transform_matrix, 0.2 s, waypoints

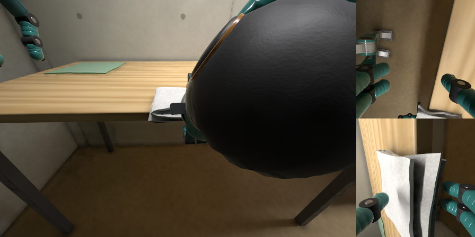R 450 -28 11, 86 6 -50, -50 -4 -86, 64, tips 0 -41 145, 12 40 147, -12 40 147. L 406 244 133, -5 -8 -100, 99 10 -6, 62, tips 0 40 146, 12 -39 147, -12 -39 147. Base. Head 0 32. Camera 188 0 154, 85 0 -53, 0 -100 0
right matrix: 0.074 -0.502 0.862 0.450 -0.997 -0.043 0.061 -0.028 0.006 -0.864 -0.504 0.011; gripper: 0.064; thumb: 0.000 -0.041 0.145; index: 0.012 0.040 0.147; middle: -0.012 0.040 0.147
left matrix: -0.106 0.993 -0.055 0.406 0.992 0.101 -0.077 0.244 -0.071 -0.063 -0.995 0.133; gripper: 0.062; thumb: 0.000 0.040 0.146; index: 0.012 -0.039 0.147; middle: -0.012 -0.039 0.147
base: 0.000 0.000 0.000
head: 0.001 0.559

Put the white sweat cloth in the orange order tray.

right matrix: 0.074 -0.502 0.862 0.456 -0.997 -0.043 0.060 -0.027 0.007 -0.864 -0.504 0.011
left matrix: -0.105 0.993 -0.055 0.406 0.992 0.101 -0.077 0.244 -0.071 -0.062 -0.995 0.133; thumb: 0.000 0.040 0.145; middle: -0.012 -0.040 0.146
